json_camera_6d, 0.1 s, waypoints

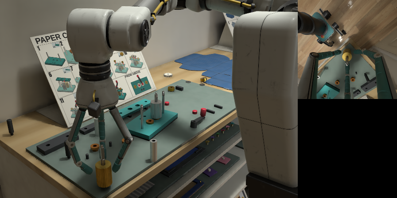R -101 141 702, 1 92 40, -91 -16 38, 49, tips 0 -30 199, 27 15 199, -27 16 200. Base. Camera 485, -1 -92 -40
{"arm": {"position": [-0.101, 0.141, 0.702], "rotation": [-0.413, 0.370, -0.832, -0.911, -0.159, 0.381], "gripper": 0.049, "thumb": [0.000, -0.030, 0.199], "index": [0.027, 0.015, 0.199], "middle": [-0.027, 0.016, 0.200]}, "base": [0.000, 0.000, 0.000]}

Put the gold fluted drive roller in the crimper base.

{"arm": {"position": [-0.101, 0.141, 0.702], "rotation": [-0.413, 0.370, -0.832, -0.911, -0.159, 0.381], "gripper": 0.039, "thumb": [0.000, -0.025, 0.199], "index": [0.023, 0.013, 0.199], "middle": [-0.023, 0.013, 0.199]}, "base": [0.000, -0.001, 0.000]}
